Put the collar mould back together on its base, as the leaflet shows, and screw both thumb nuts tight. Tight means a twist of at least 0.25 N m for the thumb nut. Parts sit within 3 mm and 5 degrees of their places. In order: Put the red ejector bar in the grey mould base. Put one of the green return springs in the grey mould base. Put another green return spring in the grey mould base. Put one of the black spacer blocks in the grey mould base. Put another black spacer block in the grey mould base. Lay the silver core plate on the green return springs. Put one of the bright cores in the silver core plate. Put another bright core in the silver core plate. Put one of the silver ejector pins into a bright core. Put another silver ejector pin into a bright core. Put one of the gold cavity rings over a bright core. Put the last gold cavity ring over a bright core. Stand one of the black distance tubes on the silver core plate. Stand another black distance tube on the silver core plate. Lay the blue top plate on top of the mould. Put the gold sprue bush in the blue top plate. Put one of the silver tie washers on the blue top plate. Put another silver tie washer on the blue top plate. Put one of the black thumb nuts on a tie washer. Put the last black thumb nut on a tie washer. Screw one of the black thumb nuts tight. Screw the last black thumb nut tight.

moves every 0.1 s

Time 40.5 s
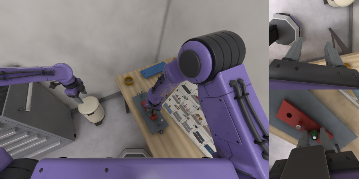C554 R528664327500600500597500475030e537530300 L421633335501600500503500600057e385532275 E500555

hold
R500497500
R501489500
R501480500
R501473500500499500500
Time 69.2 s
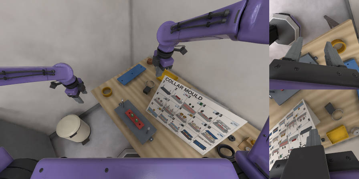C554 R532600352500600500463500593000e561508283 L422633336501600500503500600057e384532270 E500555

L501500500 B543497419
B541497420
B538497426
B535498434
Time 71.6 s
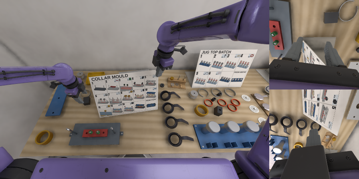C554 R532600352500600500463500593000e562508284 L421633336501600500503500600057e385532276 E500555

hold
hold
R500499499
hold
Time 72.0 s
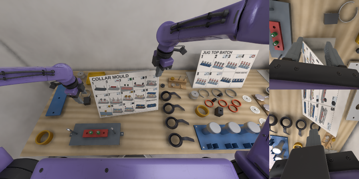C554 R531600352500600500463500593000e562508284 L421633335501600500503500600057e385532275 E500555

hold
hold
L498500502500494502500 B500500500
L495500503500486503500
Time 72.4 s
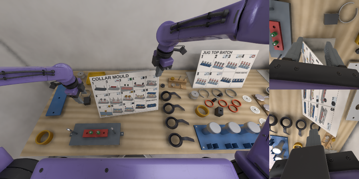C554 R531600352500600500463500593000e562508284 L421633335500600500500500600057e386531275 E500555

L493499505500477506500
L491499506499470507500
L489499507498466508500
L488500507497465508513e525488517
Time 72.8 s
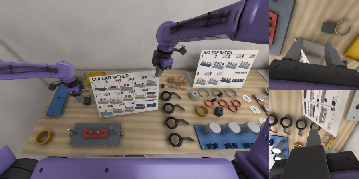C554 R531600352500600500463500593000e562508284 L418633337493600497467500594057e392526279 E500555

L489500507496464508500e525492519
L489501506495464508500e525495520
L490501506495464508500e525498520
L490502505494464507500e523502520
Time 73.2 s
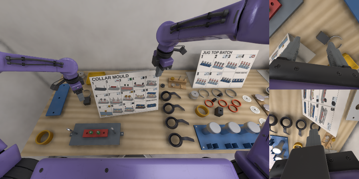C554 R531600352500600500463500593000e562508284 L414633339487599489435501576070e400524285 E500555

L491503505493465506500e520505520
L491504505493465505500e517508520
L492505505492465505500e514512520
L493506504492464504500
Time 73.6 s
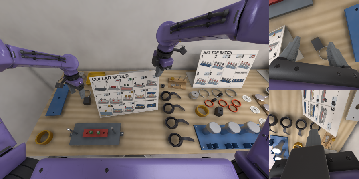C554 R531600352500600500463500593000e562508284 L411634341488596475410500544070e406526292 E500555

L494506504491464503500
L496507504491464502500
L497508504491464501500
L497509503491465500500
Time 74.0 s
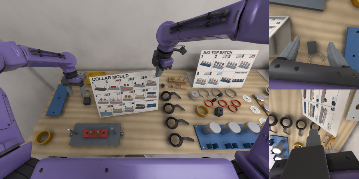C554 R531600352500600500463500593000e562508284 L410637342501592461400500498070e409532298 E500555

L498509503492464499500
L499510503492464498500
L500510503492464497500
L500511504492464496500
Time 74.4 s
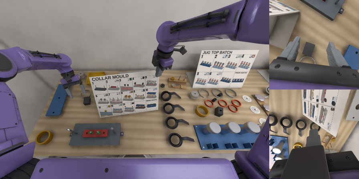C554 R531600352500600500463500593000e562508284 L409640343517588457407500463070e407540301 E500555

L501511504492465495500
L502511504493464495500
L502511504493464494500
L502511504494464494500
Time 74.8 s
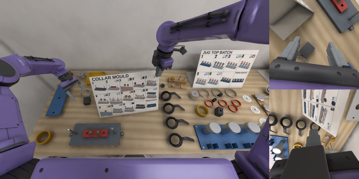C554 R531600352500600500463500593000e562508284 L410644345542582462434500425070e403546301 E500555

L503511505495464493500e477513489
L503511505496464492500
L503511506497464491500
L502511506498464491500
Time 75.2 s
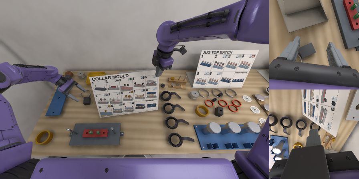C554 R531600352500600500463500593000e562508284 L411647346560577477465500406070e395550297 E500555

L502511506498465491500
L501510506499465491500
L501509506500468492500
L501508506501471493500
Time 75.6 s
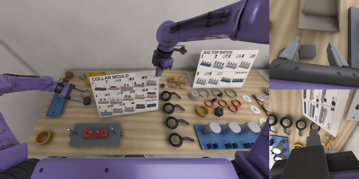C554 R531600352500600500463500593000e562508284 L411650349571570503504500400070e388551291 E500555

L500506504501481496500
L500503502
hold
hold
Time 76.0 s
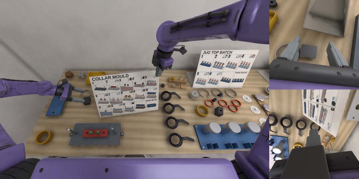C554 R531600352500600500463500593000e562508284 L411652350572567515521500402070e385552288 E500555

hold
hold
R510503498500506500500 L498508503500500499500
R522507496500512500500 L496516507
R538513493500521500500 L496526507
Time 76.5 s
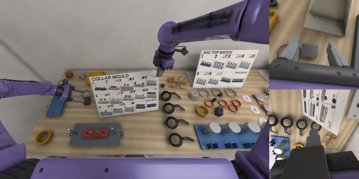C554 R534601352500600500467500595000e563507283 L411654351573567515521500402070e385554289 E500555

R549517491500527500500 L497529505
R557520489500531500500 L499531502
R562520488500534500540 L500529500
R563521487500535500540 L500524500
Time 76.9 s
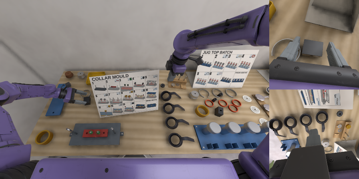C554 R551607349499600500500500600000e568506280 L410664352573566515520499402070e387563292 E500555

R564521488500535499540 L500517500
R563522488500535499515
R564523488500535499500 L500504500500500500460
R563523487500535500500 L500501500500500500460
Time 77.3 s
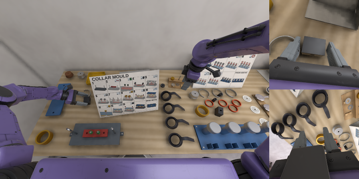C554 R572614345500600500540500592046e572506280 L410668352573566515521500402056e387567293 E500555

R563523487500535500500 L500500500500500500460
R563523488500535500500e514509510 L500500500500500500490
R563524488499535499500 L500499500500500500490
R563524488499535499500 L500492500500500501490
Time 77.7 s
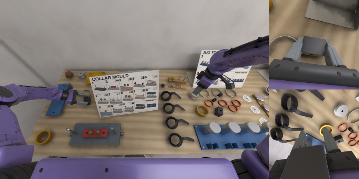C554 R593622341499600500573500569046e578509283 L410668352573566515521500402056e387567293 E500555

R562525488500535499500 L500482500500500502500
R563525488500535499500 L500468500498500508500
R562527487500535499500 L499456499497500515500
R562527488500535500500 L497446499496501521500
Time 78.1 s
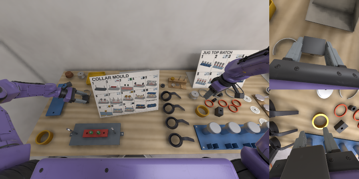C554 R614631337500600499594500534046e586515287 L410661352568572514521500402056e388556292 E500555

R562529488500535500500 L495440498495501525500
R561530489501535499500 L494436498494501527500
R559532488500535499500 L493435498494500528500
R555534489500534499500 L492434499494500528500
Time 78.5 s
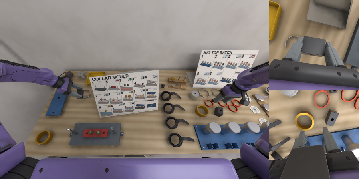C554 R634641334500600499600500494046e595525291 L408641351544589509520500402056e399531290 E500555

R549535491500532500500 L492434499494500527500
R538533493501527499500 L493436499494500527500
R525529495501521499500 L494439499495500525500
R513519498501513499500 L494449499495500522500
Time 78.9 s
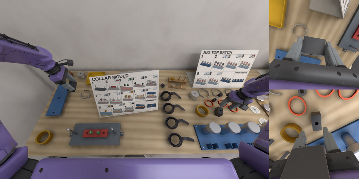C554 R648652331500600500592500462046e602536294 L406620351516599503520500402056e420514287 E500555

R504510499 L495459499496500517500
L496475499
L498488500499500505500
hold
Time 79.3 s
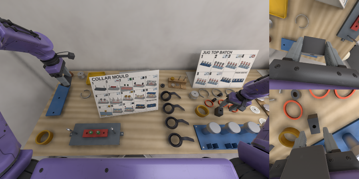C554 R649654331500600500590500457046e603539295 L404609351501600500521500402056e431510285 E500555

L500499500
hold
hold
hold
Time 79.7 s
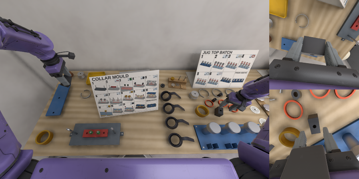C554 R649654331500600500590500457046e603539295 L405609351500600500521500402056e432510285 E500555

R500509500
R501519500
R501528499
R501530499
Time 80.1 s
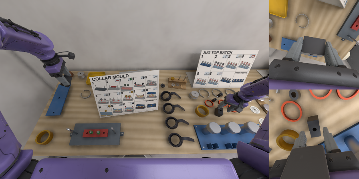C554 R649660331500600500590500457046e605542295 L405609351500600500521500402056e432509285 E500555

R501525499
R500518500
hold
R499503500500500500460
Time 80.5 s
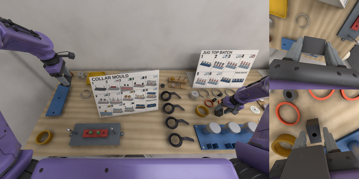C554 R649666331500600500590500457046e606548297 L405609351500600500521500402056e432509285 E500555

R500500500500500500460
R501500500500500500460
R501500500500500500490
R501500500500500500490
R500500500500500500490
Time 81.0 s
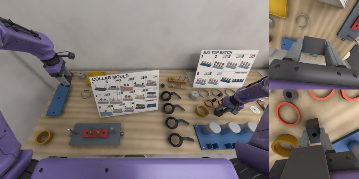C554 R650666331500600500590500457031e606548297 L405609351500600500521500402056e432510285 E500555

hold
Re504499496
Re511498489
Re518498483
R500500499e520499481
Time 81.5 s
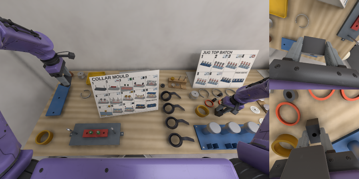C554 R650666331500600500590500457031e609547294 L405609351501600500521500402056e432509285 E500555

Re521501479
Re520502479
R500493500
R500485500500499500500
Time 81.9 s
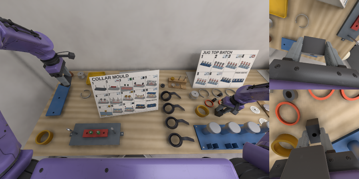C554 R649666330500600500590500457031e615548287 L405609351500600500521500402056e432510285 E500555

R498473501500493500500
R494464500500486500500
R483455501500477500500
R471449500500471500500e491459480
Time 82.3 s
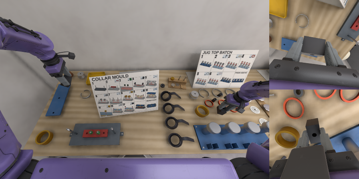C554 R648658331500600500594500466031e614539284 L405609350500600500521500402056e432510285 E500555

R458450501500466500500
R448454501499464500500
R440461502499463500500
R435467502499463500500
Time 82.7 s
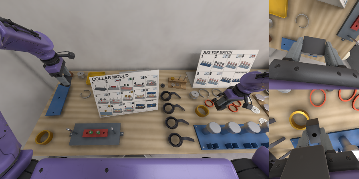C554 R633640331501600500600499508031e609525278 L405609351500600500521500402056e432509285 E500555

R432474502499463501500
R430478501500463501500
R429481500500463501500
R429483499500462501500
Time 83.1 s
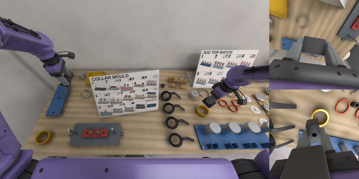C554 R613633332500600500590500543031e602516274 L405609351500600500521500402056e432509285 E500555

R428486498499463500500e485487498
R428488497499463500500e486490500
R428490496500463500500e485491503
R428491494500463501500e487494504
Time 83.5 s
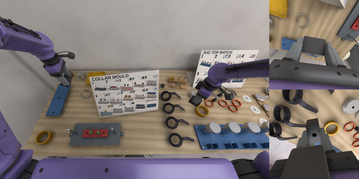C554 R587628331501600500560500580031e596512274 L405609351500600500521500402056e432509285 E500555

R428492492500463501500e489497507
R429493491500464501500
R436495491500467501500
R444496491500471501500
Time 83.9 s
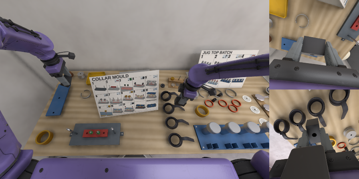C554 R563626328501600500522500597031e591511277 L405609351500600500521500402056e432510285 E500555

R449497490499474501500
R450497489500474501500
R444497486500471501500
R438497483500468501500
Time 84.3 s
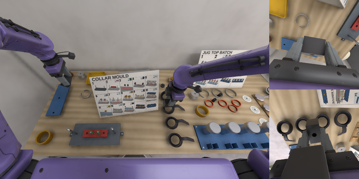C554 R546625325501600500491500600031e586511281 L405609351500600500521500402056e432510285 E500555

R433497481500465500500
R431497479500464500500e472506519
R431497477500463501500e471507519
R431497475499463501500e469509519
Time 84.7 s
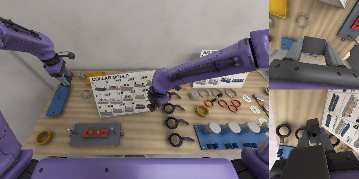C554 R524624318501600501453500588031e576511286 L405609351500600500521500402056e432510285 E500555

R432498473499463501500e465509518
R432498472499463501500
R433499471500463501500
R433499470500463501500
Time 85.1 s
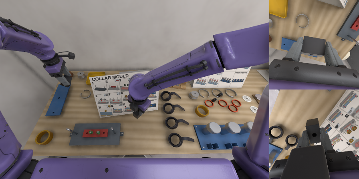C554 R505624310501600500424501565031e563514292 L405609351500600500521500402056e432509285 E500555

R434501469500463501500
R434502468499464501500
R438504469499466501500
R443506471499468501500
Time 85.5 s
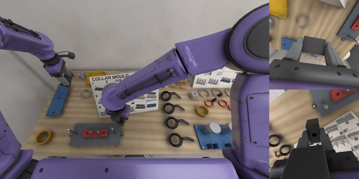C554 R481625299501600500403501523031e548520296 L405609351500600500521500402056e432509285 E500555

R457511478500475501500
R473515486500483501500
R487513493500491501500
hold
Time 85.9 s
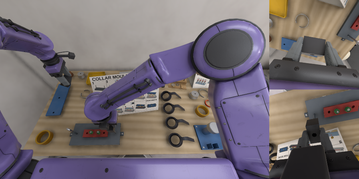C554 R470629293501600500400501499031e538526297 L405609351501600500521500402056e432509285 E500555

R499502499
hold
R500500500
hold
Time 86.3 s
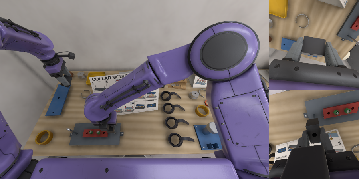C554 R469630293500600500400500498031e538526297 L405609351500600500521500402056e432510285 E500555

hold
R501500499
R501502498
R501503498
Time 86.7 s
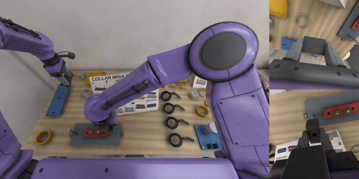C554 R469630293500600500400500498031e538526297 L405609351500600500521500402056e432510285 E500555

R500504499
R500504499
R500505499e499504503
R501505500
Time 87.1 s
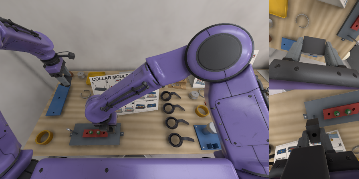C554 R469632293500600500400500498031e537527297 L405609351500600500521500402056e432510285 E500555

R501504500
hold
R500501499
hold
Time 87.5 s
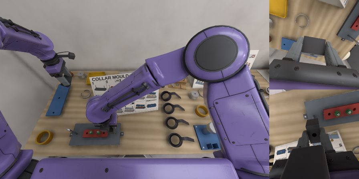C554 R469633293500600500400500498031e537528298 L405609351500600500521500402056e432510285 E500555

hold
hold
R500509500
R500519500
R500531500500501500500e492522510
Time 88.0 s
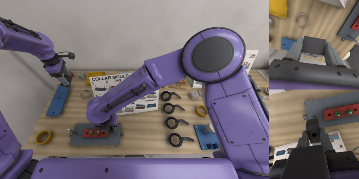C554 R469636293500600500400500498031e535530298 L405609351500600500521500402056e432510285 E500555

R500536500e495532516
R501540499e499541521
R501540499e501545521
R501540500e502546519
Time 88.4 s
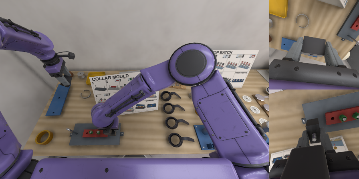C554 R469648293501600500400501499031e534541304 L405609351500600500521500402056e432509285 E500555

R500537500e503546516
R500530499501500501500e504538512
R501521499e504528508
R501511499
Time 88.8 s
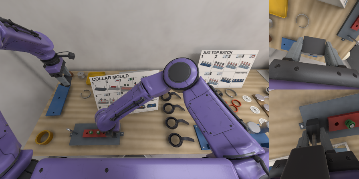C554 R469659292500600500400500499031e535555309 L405609351500600500521500402056e432510285 E500555

hold
hold
hold
R500500500500500500515
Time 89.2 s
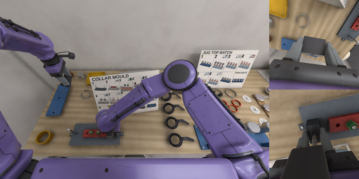C554 R469661293500600501400500499031e535556309 L405609351500600500521500402056e432510285 E500555

R500500500500500500513
hold
hold
R500498499
R500491499
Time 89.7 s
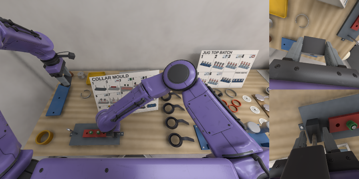C554 R469661293500600501400500499044e535556309 L405609351500600500521500402056e432510285 E500555

R500480499
R500465500
R501453500e515474499
R500446500499500500500
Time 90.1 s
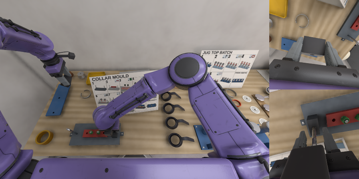C554 R469649293499600501400499499044e538550309 L405609351501600500521500402056e432510285 E500555

R501446499
R500454500
R500464500
R500479499
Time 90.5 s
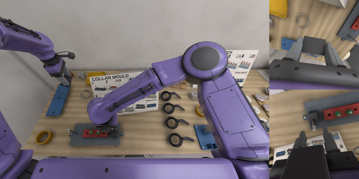C554 R469634293499600500400499499044e543542308 L405609351500600500521500402056e432510285 E500555

R500489499
hold
hold
hold
B500500501
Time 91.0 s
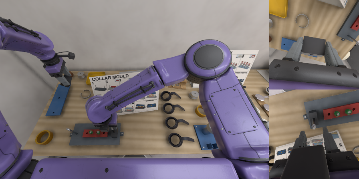C554 R469632293500600500400500499044e543540307 L405609351500600500521500402056e432510285 E500555

B500500511
B500500529
L498499499 B500500546
R498500499 B500500553
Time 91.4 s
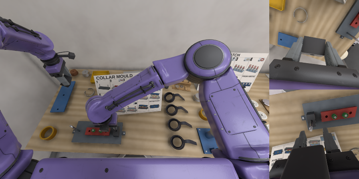C554 R469632292499600500400499499044e542540307 L404609350500600500521500402056e431510285 E500555

B500500547
B500500530
R502500500 B502500515
R504500501500500500500 B508500515
